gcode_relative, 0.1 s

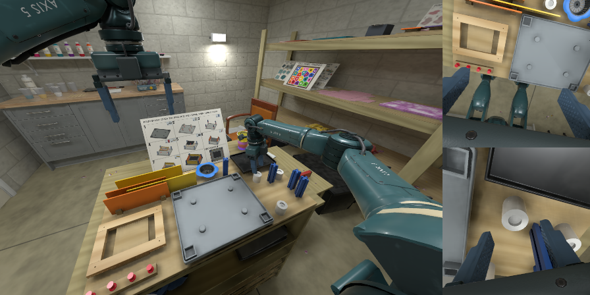R 525 -392 95, -18 -11 -98, 51 -86 0, 58. L 494 0 416, 0 0 -100, 0 -100 0, 110. Base. Head -23 33. Camera 111 -35 536, 77 -33 -54, -39 -92 0

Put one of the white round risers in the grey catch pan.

T1 G91 G1 X-1.3 Y-0.5 Z-7.6
